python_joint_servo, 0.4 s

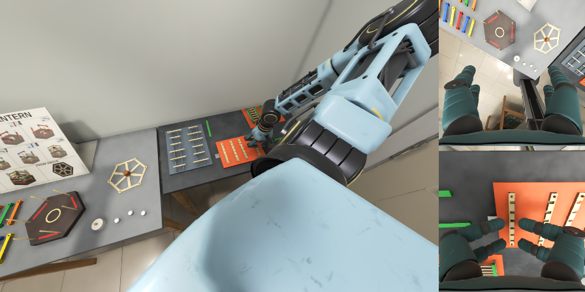R joints 7 114 -62 124 77 -31 -33, 242 -468 841, 4 -3 -100, 51 86 0, 17, tips 19 -17 109, 19 16 109, -19 17 109, -19 -17 109. L joints 98 40 -70 76 -90 116 -53, 533 248 1180, 0 0 -100, 0 -100 0, 112, tips 19 66 131, 19 -66 131, -19 -66 131, -19 66 131. Torso joints 742. Base. Head -47 57. Camera 102 -53 1429, 38 -40 -84, -73 -69 0
right.servo_j([0.122, 1.996, -1.085, 2.162, 1.342, -0.537, -0.568])
right.gripper.move(0.017)
right.move_thumb(0.019, -0.017, 0.109)
right.move_index(0.019, 0.016, 0.109)
right.move_middle(-0.019, 0.017, 0.109)
right.move_ring(-0.019, -0.017, 0.109)
left.servo_j([1.707, 0.694, -1.224, 1.318, -1.575, 2.016, -0.929])
left.gripper.move(0.112)
left.move_thumb(0.019, 0.066, 0.131)
left.move_index(0.019, -0.066, 0.131)
left.move_middle(-0.019, -0.066, 0.131)
left.move_ring(-0.019, 0.066, 0.131)
torso.move(0.742)
base.move(0.000, 0.000, 0.000)
head.move(-0.814, 0.987)

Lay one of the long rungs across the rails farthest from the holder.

right.servo_j([0.154, 2.095, -1.112, 2.246, 1.293, -0.485, -0.507])
right.gripper.move(0.018)
right.move_index(0.019, 0.017, 0.109)
right.move_middle(-0.019, 0.016, 0.109)
left.servo_j([1.707, 0.693, -1.225, 1.316, -1.575, 2.016, -0.929])
head.move(-0.813, 0.987)
